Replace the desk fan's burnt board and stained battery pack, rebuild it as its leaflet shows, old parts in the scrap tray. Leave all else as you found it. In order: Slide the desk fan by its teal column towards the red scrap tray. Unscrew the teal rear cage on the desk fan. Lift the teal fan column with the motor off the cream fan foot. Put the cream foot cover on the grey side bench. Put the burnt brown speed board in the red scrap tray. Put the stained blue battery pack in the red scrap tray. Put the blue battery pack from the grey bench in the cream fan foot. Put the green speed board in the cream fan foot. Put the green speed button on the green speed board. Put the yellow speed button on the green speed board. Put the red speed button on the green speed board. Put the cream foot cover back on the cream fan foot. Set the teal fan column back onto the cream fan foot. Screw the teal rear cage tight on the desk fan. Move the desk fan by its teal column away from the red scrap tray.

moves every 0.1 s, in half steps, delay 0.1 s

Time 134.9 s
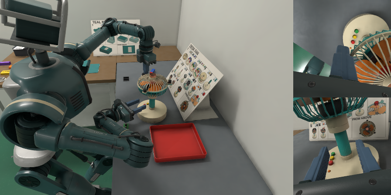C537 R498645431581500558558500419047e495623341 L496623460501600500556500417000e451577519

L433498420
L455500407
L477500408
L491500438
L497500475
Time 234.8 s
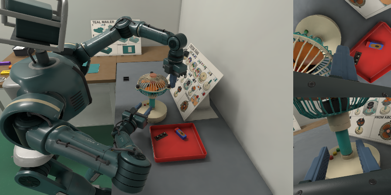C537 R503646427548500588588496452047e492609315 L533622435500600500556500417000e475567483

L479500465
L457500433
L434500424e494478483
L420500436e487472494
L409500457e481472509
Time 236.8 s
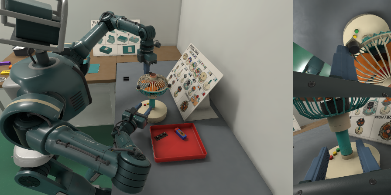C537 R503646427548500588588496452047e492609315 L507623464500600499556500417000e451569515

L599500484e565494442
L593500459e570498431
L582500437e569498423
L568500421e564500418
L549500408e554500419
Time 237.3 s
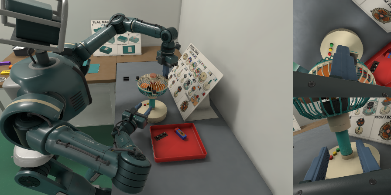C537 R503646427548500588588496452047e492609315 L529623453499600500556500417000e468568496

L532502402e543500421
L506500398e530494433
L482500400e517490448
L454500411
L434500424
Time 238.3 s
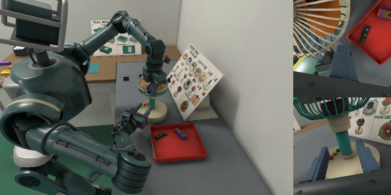C537 R503646426548500588588496452047e492609315 L505623418501600500556500417000e470560484

L414500549
L436500556
L457500550
L477500531
hold
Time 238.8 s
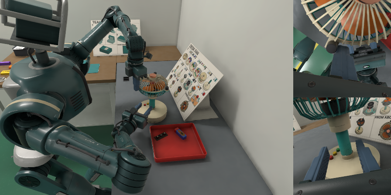C537 R503646427548500588588496452047e492609315 L490623430501600499556499417000e461559499

hold
hold
L499486494
L500472488
L501458490
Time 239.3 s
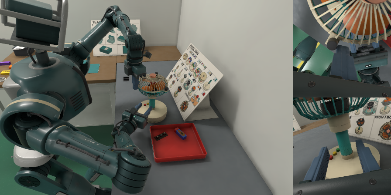C537 R503646427548500588588496452047e492609315 L489620429500600500556500417000e460558498

R502500502500500500496 L501452496
R510500518 L504442503
R518502533 L507438511500500500540e482480497
R526504548 L523458536500500500540e482492514
R529506555 L542486560500500500540
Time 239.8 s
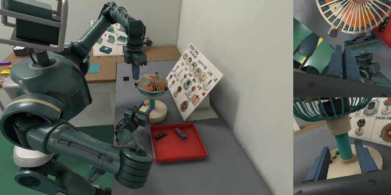C537 R507646433548499588588496452043e494610321 L491606432500600500556500417013e457554498

R529504553 L552506576500500500533
R524502546 L557512583
R518498533 L555514582
R511500522500500500460 L555514582
R506500513500500500460 L555514582e495524522
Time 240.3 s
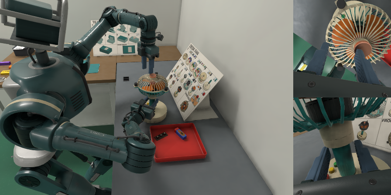C537 R513646444548499588588496452033e496611330 L508609455500600499556500417046e455562508

R501500504500500500462 L555514581e496518516
L555512581e501518510
L555514582e505520509
L555514582e509520505
L555514581e514518500
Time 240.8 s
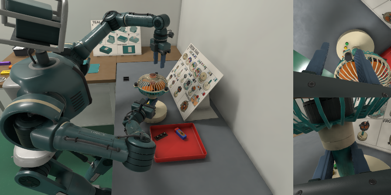C537 R513646444548499588588496452028e497611331 L521613475500600500556500417046e456568511

L550512574e515514496
L543510565
L534508547
L522504529
L510502514
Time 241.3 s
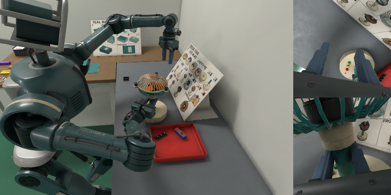C537 R513646444548499588588496452028e497611331 L531615490500600500556500417046e460571509

L503500505
L502500500500500500500
hold
hold
R502500500500510500500
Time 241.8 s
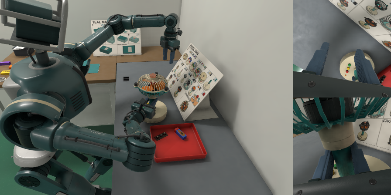C537 R513646444548499588588496452028e497611331 L532615490500600500556500417046e460571509

R504500501500520500500
R504500499500530500500
R506500499500536500500e500522542
R506500497502540500500
R506500497502540500500
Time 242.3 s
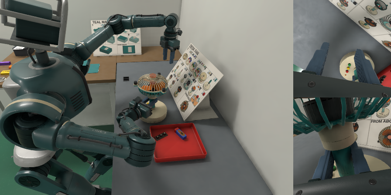C537 R513646443568499573573497432029e497616339 L532615490500600500556500417046e460571509

R505502497500536500500
R505502497500534500500
R503502496500530500500
R503502496500524500500
R503502496500514500500
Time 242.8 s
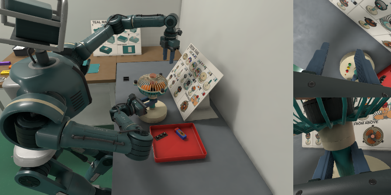C537 R514646443584498554554497416029e495623348 L532615490500600500556500417046e460571509

R500502498500508500500
hold
hold
R498486502500502500500e503488508
R494472511500498500500
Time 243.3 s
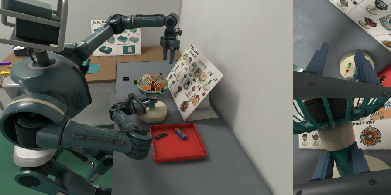C537 R514646443585499552552497415028e495623349 L532615490500600500556500417046e460571509

R483466532500488500500
R472472555503476496500
R464482570503468496500
R459486577500464498500
R456488581500460498500
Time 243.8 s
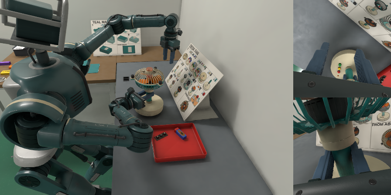C537 R506642459570500571571497430028e496619354 L532615490500600500556500417046e460571509

R454490580500460498500e500480530
R457492575500462498500e497482534
R455490576500462498500e498480532
R455490576500460498500e493490535
R455492574500462498500e491494537
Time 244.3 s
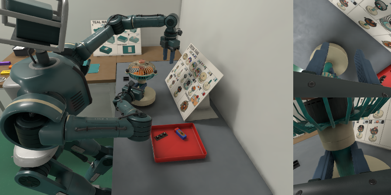C537 R496642478543500590590497457028e495616363 L532615490500600500556500417046e460571509

R455490572500462500500e488500539
R453490574500462500500e486506538
R455490572500462498500e482516540
R458492567502466498500e479528537
R471500548502474500500
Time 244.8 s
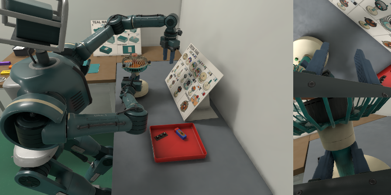C537 R485642498511501599599497489028e490620373 L532615490500600500556500417046e460571509

R479510533500482500500
R492516515
R497516506
R500512500
R500508500
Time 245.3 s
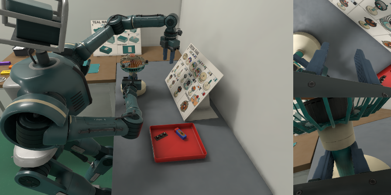C537 R483647503503501600600496497028e486629375 L532615490500600500556500417046e460571509

R500508500
hold
hold
R500502500500500500500
R500500500500500500519
hold
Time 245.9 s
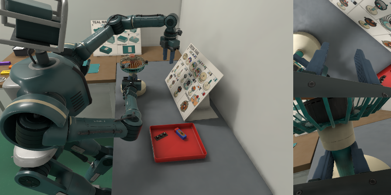C537 R483647502503500600600496497029e486630374 L532615490500600500556500417046e460571509

hold
R500502500
R500502498
R501500482
R499500462
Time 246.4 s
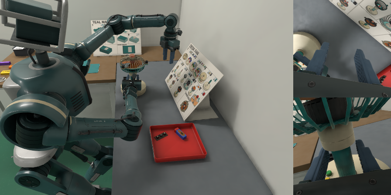C537 R483647502503500600600496497047e486630373 L532615490500600500556500417046e460571509

R500498439
R499496423
R498492413
R499490409e527470421
R499488405498500500500e524466417
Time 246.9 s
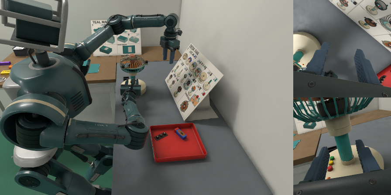C537 R482646484503501600600496497047e494624356 L532615490500600500556500417046e460571509

R497488407e516474413
R482490411e509480421
R467492419
R455494435
R450498455
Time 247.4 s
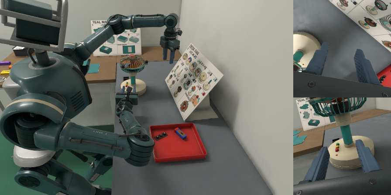C537 R477643460503501600600496497047e496619337 L532615490500600500556500417046e460571509

R456500472
R468500481
R485500490
hold
hold
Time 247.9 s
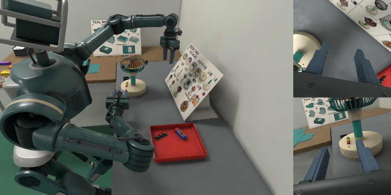C537 R469643455503501600600496497047e496618335 L532615490500600500556500417046e460571509

hold
hold
hold
hold
hold
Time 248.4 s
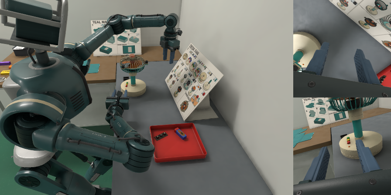C537 R469643455503501600600496497047e496619335 L532615490500600500556500417046e460571509

hold
hold
hold
hold
hold
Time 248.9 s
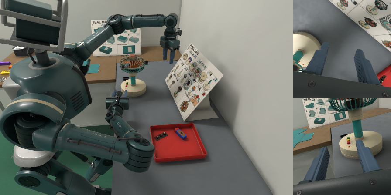C537 R469643455503501600600496497047e496619335 L532615490500600500556500417046e460571509

done
